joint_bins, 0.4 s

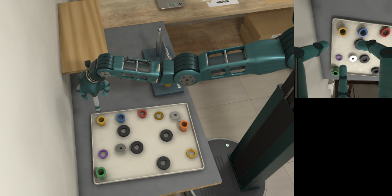R joints 12 64 35 -10 -60 -165, 716 -157 199, 0 0 -100, -90 43 0, 66, tips 0 -42 152, 36 21 152, -36 21 153. Torso joints 786. Base. Camera 645 484 1124, -12 -55 -83, -98 19 2

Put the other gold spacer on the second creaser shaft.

128 128 128 128 128 128 114 128 128 128 128 128 128 128 128 128 96 128 128 128
